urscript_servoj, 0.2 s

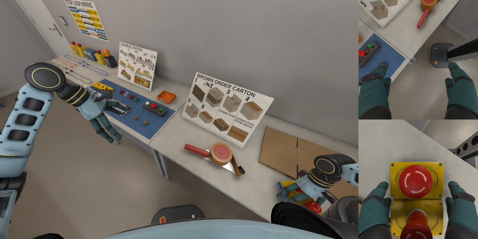R joints 69 115 -112 115 82 -68 -85, 142 -511 885, -31 2 -95, 7 100 0, 112, tips 19 -66 131, 19 66 131, -19 67 131, -19 -66 131. L joints 44 47 -23 113 89 -108 50, 433 192 1123, 0 -42 -91, -100 0 0, 112, tips 19 66 131, 19 -66 131, -19 -66 131, -19 66 131. Torso joints 785. Base. Head -6 50. Camera 129 -9 1481, 64 -7 -77, -10 -99 0
servoj([1.2089, 2.0100, -1.9512, 2.0092, 1.4230, -1.1785, -1.4826]) # right
rq_move(0) # right
set_thumb([0.019, -0.066, 0.131]) # right
set_index([0.019, 0.066, 0.131]) # right
set_middle([-0.019, 0.067, 0.131]) # right
set_ring([-0.019, -0.066, 0.131]) # right
servoj([0.7673, 0.8287, -0.3980, 1.9681, 1.5614, -1.8837, 0.8721]) # left
rq_move(0) # left
set_thumb([0.019, 0.066, 0.131]) # left
set_index([0.019, -0.066, 0.131]) # left
set_middle([-0.019, -0.066, 0.131]) # left
set_ring([-0.019, 0.066, 0.131]) # left
set_torso([0.785])
set_base([0.000, 0.000, 0.0000])
set_head([-0.1049, 0.8718])

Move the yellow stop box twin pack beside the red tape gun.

servoj([1.2088, 2.0096, -1.9521, 2.0098, 1.4217, -1.1778, -1.4838]) # right
rq_move(33) # right
set_thumb([0.019, -0.054, 0.131]) # right
set_index([0.019, 0.054, 0.131]) # right
set_middle([-0.019, 0.054, 0.131]) # right
set_ring([-0.019, -0.054, 0.131]) # right
